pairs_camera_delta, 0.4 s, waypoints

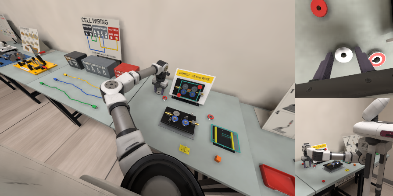R 92 -47 787, 0 69 72, 84 40 -38, 49. Base. Camera 552, 0 -69 -72

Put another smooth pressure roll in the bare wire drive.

position x=+0 y=-4 z=-4 grip=-49 | base forward=+0 left=+0 turn_left=+0.0
